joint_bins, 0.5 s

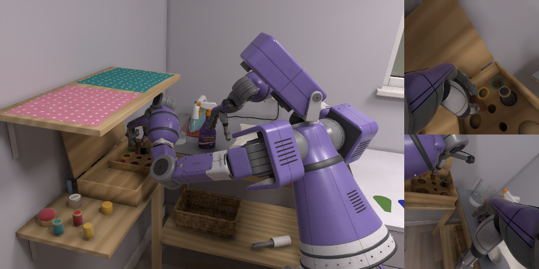R joints 138 10 -80 117 -106 104 -77, 414 75 183, 0 0 -100, 100 0 0, 96, tips 15 -12 123, 21 106 124, 4 106 125, -13 107 122. L joints 89 33 -31 90 17 -104 53, 644 304 97, 5 5 -100, -78 -62 -8, 13, tips 15 -32 124, 24 -61 125, 7 -60 125, -10 -43 55. Torso joints 354. Base. Camera -486 836 676, 73 -56 -40, -58 -81 6

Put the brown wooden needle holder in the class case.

128 128 128 128 128 128 128 255 128 128 128 128 128 128 128 128 128 128 128 128 122 123 125 122 123 137 133 1 128 128 128 128 128 128 128 128 128 128 128 128 128 128 128 128
